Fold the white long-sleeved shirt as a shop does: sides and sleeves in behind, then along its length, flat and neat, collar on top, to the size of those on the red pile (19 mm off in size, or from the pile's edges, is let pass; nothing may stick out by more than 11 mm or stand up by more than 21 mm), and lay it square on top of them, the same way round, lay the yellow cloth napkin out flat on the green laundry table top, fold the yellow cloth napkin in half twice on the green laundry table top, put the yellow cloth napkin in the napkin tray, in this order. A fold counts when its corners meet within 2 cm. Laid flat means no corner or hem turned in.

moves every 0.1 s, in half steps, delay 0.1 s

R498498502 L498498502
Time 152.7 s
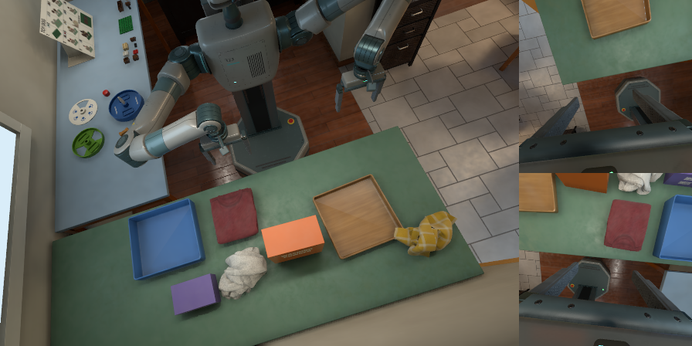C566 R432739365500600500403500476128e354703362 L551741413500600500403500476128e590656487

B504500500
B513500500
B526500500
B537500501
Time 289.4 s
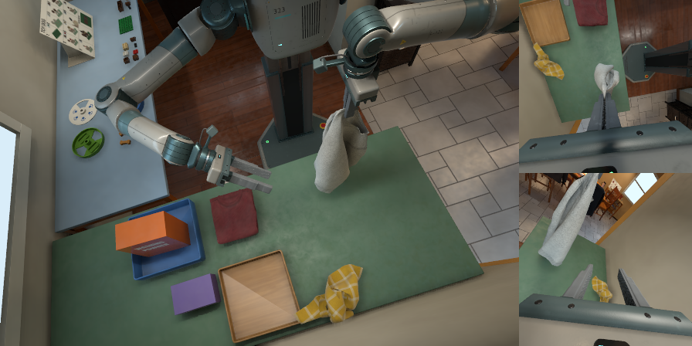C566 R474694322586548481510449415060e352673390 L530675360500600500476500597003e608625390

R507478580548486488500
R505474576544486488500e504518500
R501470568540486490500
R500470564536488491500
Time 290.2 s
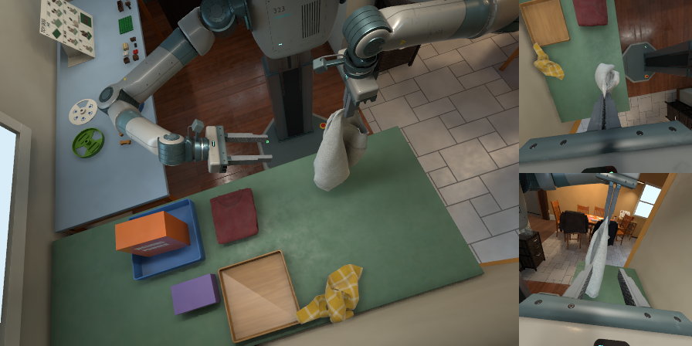C566 R474685345591538515520492402060e352676392 L530675360500600500476500597003e608625389

R499482528514494497500
R499486520508494496500
R499490514504496498500
hold
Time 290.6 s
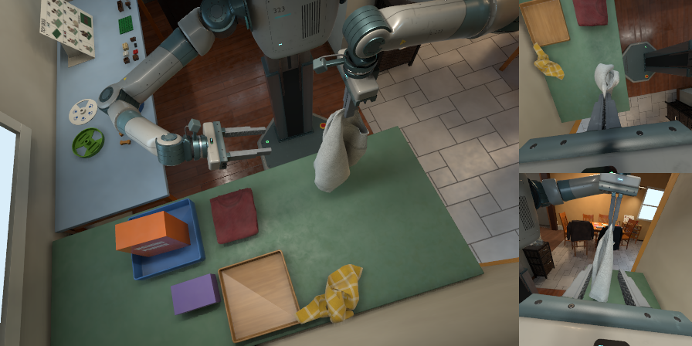C566 R474683349591535522523499403060e351676392 L530675360500600500476500597003e608625389

hold
hold
hold
hold
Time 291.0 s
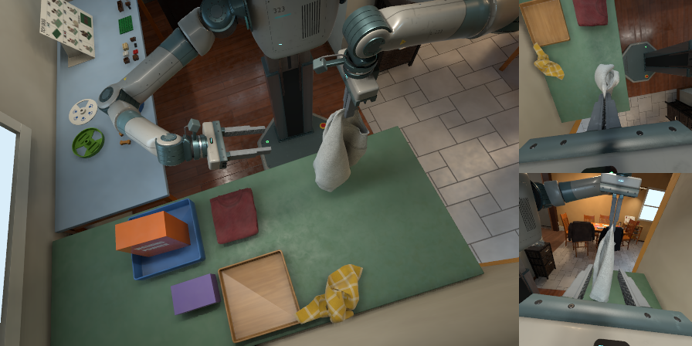C566 R474682349591534522524500403060e351676392 L530675360500600500476500597003e608625389

hold
hold
hold
hold
hold
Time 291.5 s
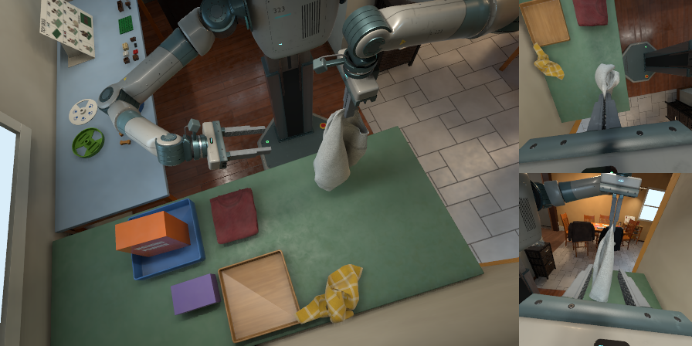C566 R474682349591534522524500403060e351676392 L530675360500600500476500597003e608625389

hold
hold
hold
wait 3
R510498506502500500503
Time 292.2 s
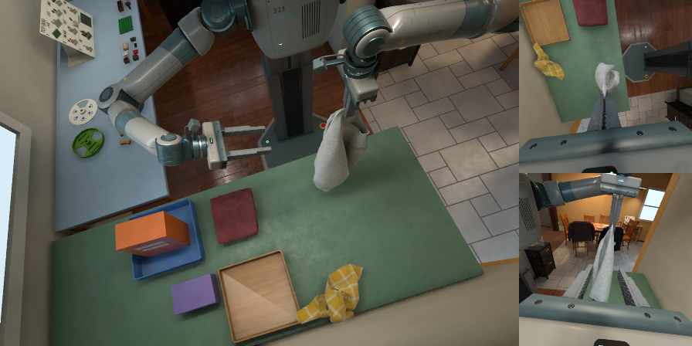C566 R474682349591534522524500403060e351676392 L530675360500600500476500597003e608625389

R520498511506500500494
R537496517510500502500
R551496522512500502495
R561494526514500505500
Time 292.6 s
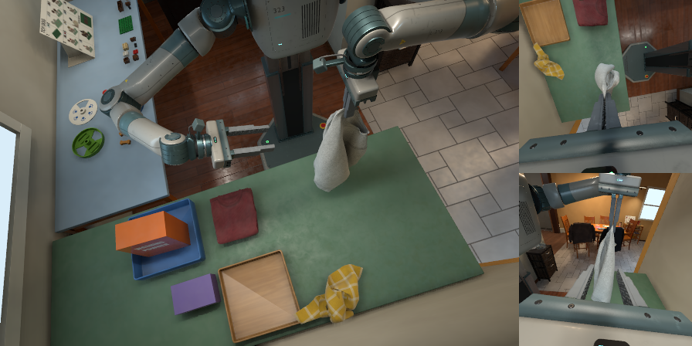C566 R477682351591534524524504403050e353677390 L530675360500600500476500597003e608625389

R567496527516500505495
R569494529516500505500
R569494529518500505496
R567494529518500505500
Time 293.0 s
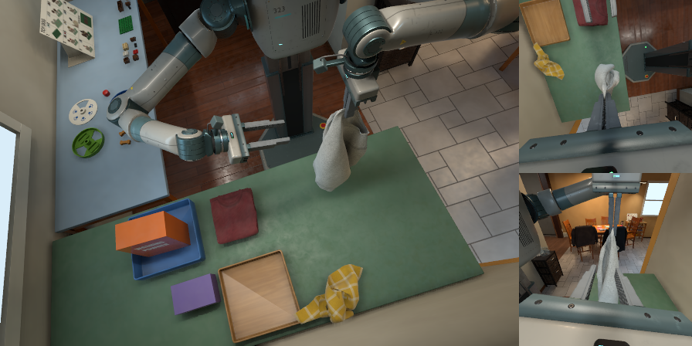C566 R489682355590534527524513404041e358680383 L530675360500600500476500597003e608625389

R567496527518502503495
R567498527516502503500
R567498527516500503496
R563496528516500505500
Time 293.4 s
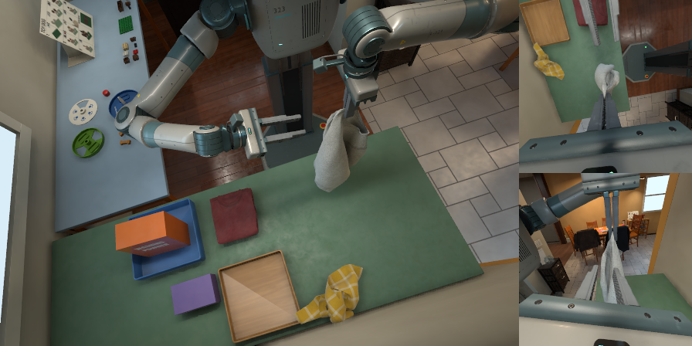C566 R500681359590533530523524406032e366682376 L530675360500600500476500597003e608625389

R557494526516500505500e541500462
R547494522512500502500
R533496517508500502500
R520498511
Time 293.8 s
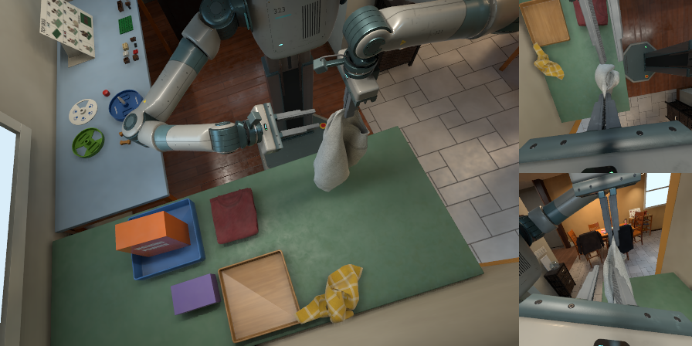C566 R510681363589532533523533408032e373683370 L530675360500600500476500597003e608625389

R510496506502500500503
R504498504
R502498504500500500497
hold
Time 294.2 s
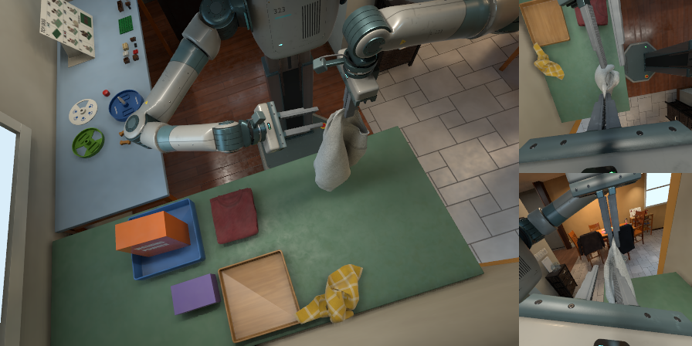C566 R511681363589532534522534409033e375683368 L530675360500600500476500597003e608625390

hold
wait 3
R506500504
R512502504
R522504509
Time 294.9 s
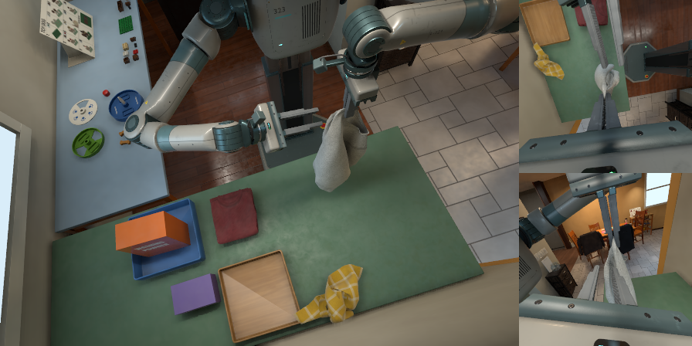C566 R511681363589532534522534409030e375683368 L530675360500600500476500597003e608625390

R530506511
R536508513
R537508515
R537510515
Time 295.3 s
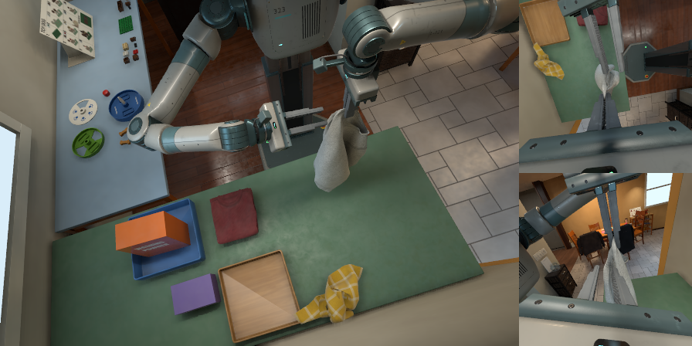C566 R515682365589532534522534409030e378684366 L530675360500600500476500597003e608625390

R537510515500502500503
R537510515500502500503
R536510513498500500496e527502485
R534510513
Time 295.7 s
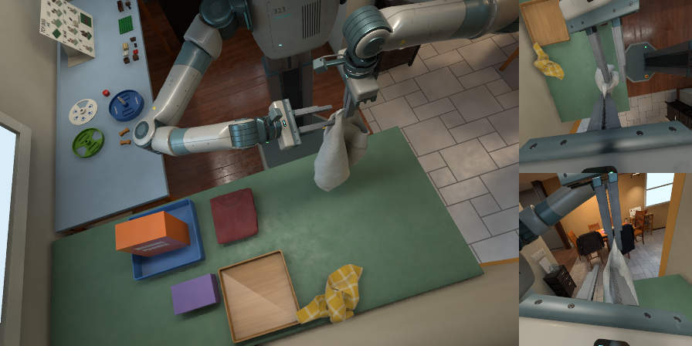C566 R522684367589532533522534409033e382685363 L530675360500600500476500597003e608625389

R532508513
R528506511
R522504509
hold
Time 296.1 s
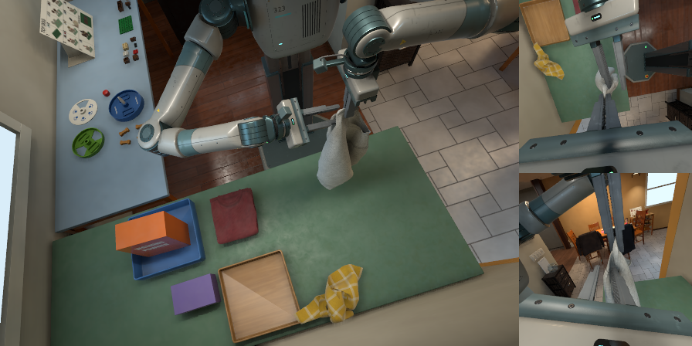C566 R527686368589532534523534409029e387685361 L530675360500600500476500597003e608625389

hold
R502498504
hold
hold
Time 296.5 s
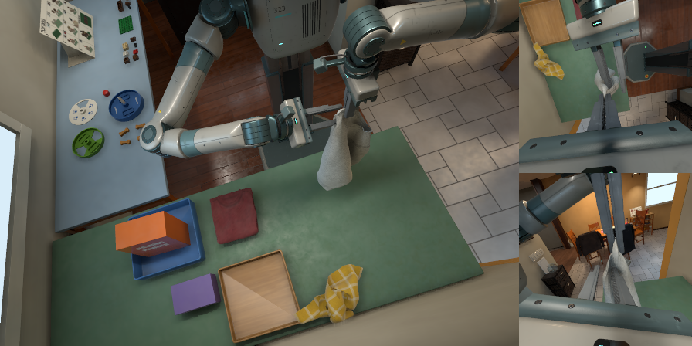C566 R529686369589532534522534409029e388685361 L530675360500600500476500597003e608625389

hold
hold
hold
R502498504500500500485
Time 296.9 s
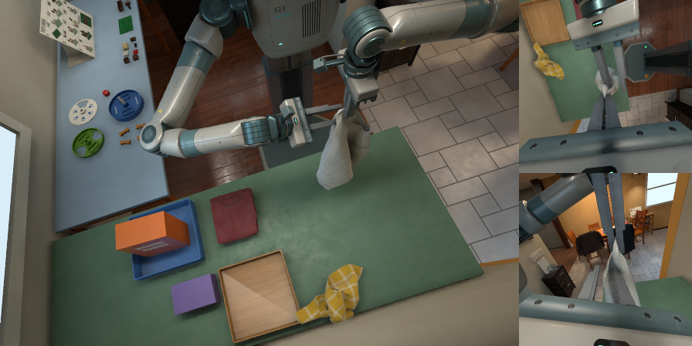C566 R529686369589532534522534409029e388685361 L530675360500600500476500597003e608625389

hold
R502498504500500500493
R502498504500500500493
R502498504500500500495
